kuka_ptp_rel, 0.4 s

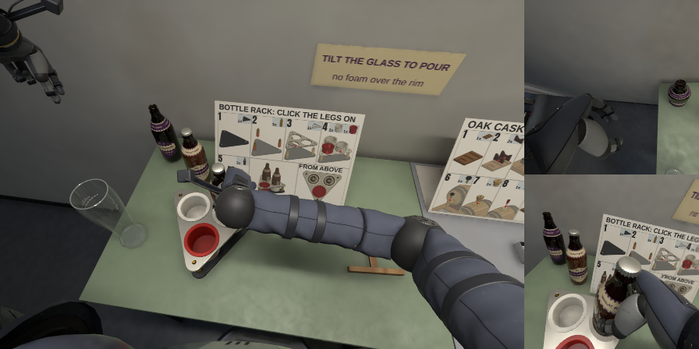R joints 48 3 -85 100 7 -84 109, 443 164 1040, 7 42 -90, 98 -17 0, 58, tips 16 11 124, 21 83 126, 3 85 125, -13 81 122, -28 77 109. L joints 87 74 -77 84 67 -86 49, 531 549 1233, -20 -10 -98, -72 -66 21, 30, tips 15 -24 124, 24 -69 126, 6 -70 125, -10 -40 66, -21 -39 60. Torso joints 897. Base. Head 9 54. Camera 123 13 1598, 57 9 -81, 15 -99 0

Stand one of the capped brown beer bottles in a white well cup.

R: PTP_REL {A1 -2.67, A2 0.09, A3 -2.39, A4 -4.75, A5 -3.23, A6 5.17, A7 1.67}
R: GRIP(42.9)
L: PTP_REL {A1 -0.12, A2 0.01, A3 -0.05, A4 -0.13, A5 0.03, A6 0.22, A7 -0.07}
L: GRIP(30.3)
SET_torso({t1 0.9})
